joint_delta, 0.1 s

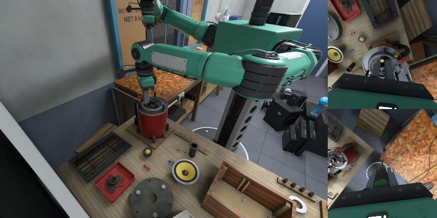R joints 115 57 -88 110 111 -106 -109, 499 -296 401, 0 0 -100, -26 -97 0, 29. L joints 97 13 -95 79 -83 88 -125, 640 -6 229, 0 0 -100, -18 -98 0, 13. Torso joints 605. Base. Camera 837 516 602, -39 -69 -61, -88 46 4

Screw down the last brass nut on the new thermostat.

R500500500500500500500471 L507501497502507501722515 B500500500
